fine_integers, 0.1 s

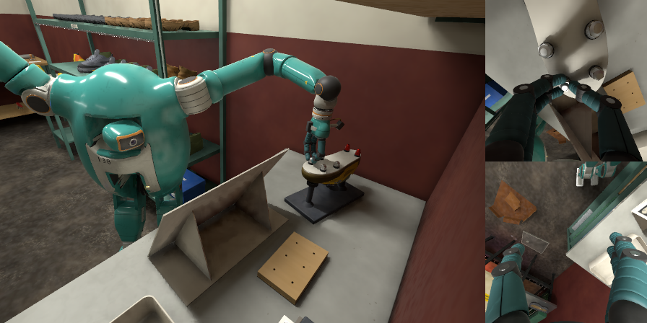R 365 -305 468, 0 0 -100, 0 100 0, 126, tips 0 -75 146, 12 74 147, -12 74 147. L 151 638 197, 0 0 -100, 99 10 0, 4, tips 0 12 145, 12 -8 144, -12 -11 146. Base. Camera 849 334 600, -86 8 -51, 7 100 4
36520,-30494,46753,6,31410,-15,12610,0,-7489,14559,1151,7363,14674,-1152,7363,14674,15064,63833,19687,-21007,-23320,35,428,0,1212,14456,1151,-779,14444,-1152,-1072,14577,0,0,0

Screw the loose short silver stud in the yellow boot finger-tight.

36473,-30590,46756,4,31402,-1,12610,0,-7487,14559,1151,7360,14675,-1152,7360,14675,14827,63638,19884,-25312,-18551,25,0,0,-814,13415,1151,397,13933,-1152,472,13853,-3,0,4
